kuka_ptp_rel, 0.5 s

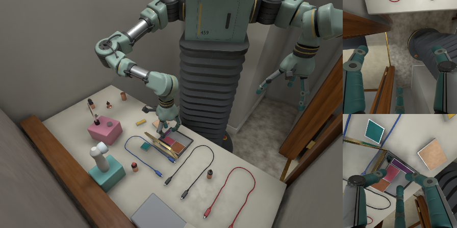R joints 71 35 -95 108 -139 96 66, 443 -148 64, 0 0 -100, -94 34 0, 41, tips 0 -41 147, 19 11 147, -19 11 147. L joints 81 61 -71 133 -130 126 -63, 359 276 260, 0 0 -100, 0 -100 0, 142, tips 0 82 147, 71 -41 147, -71 -41 147. Torso joints 439. Base. Camera 950 4 652, -71 -18 -68, -22 97 -3

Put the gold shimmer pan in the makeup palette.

R: PTP_REL {A1 2.21, A2 10.04, A3 -4.36, A4 6.92, A5 1.71, A6 -4.64, A7 -18.56}
R: GRIP(41.4)
L: PTP_REL {A1 -0.02, A2 0.03, A3 -0.01, A4 -0.06, A5 0.00, A6 -0.04, A7 -0.07}
